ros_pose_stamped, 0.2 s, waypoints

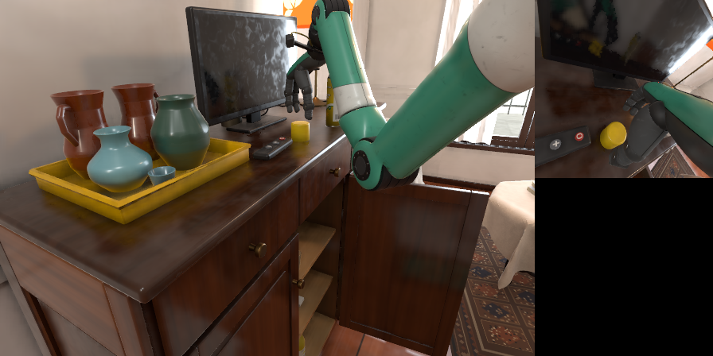R 570 -419 1141, 0 0 -100, 76 -65 0, 93, tips 22 1 153, 30 115 155, 6 115 155. Camera 179 407 1312, 49 -78 -39, -86 -51 -4
pose: {position: {x: 0.5703, y: -0.4186, z: 1.1406}, orientation: {x: 0.908, y: 0.418, z: -0.001, w: 0.000}}
gripper: {position: 0.0935}
thumb: {thumb_x: 0.0216, thumb_y: 0.0011, thumb_z: 0.1532}
index: {index_x: 0.0298, index_y: 0.1153, index_z: 0.1550}
middle: {middle_x: 0.0059, middle_y: 0.1148, middle_z: 0.1545}

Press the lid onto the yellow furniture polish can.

pose: {position: {x: 0.5710, y: -0.4158, z: 1.0906}, orientation: {x: 0.907, y: 0.422, z: 0.002, w: 0.006}}
gripper: {position: 0.0828}
thumb: {thumb_x: 0.0216, thumb_y: 0.0047, thumb_z: 0.1532}
index: {index_x: 0.0298, index_y: 0.1107, index_z: 0.1549}
middle: {middle_x: 0.0059, middle_y: 0.1076, middle_z: 0.1545}
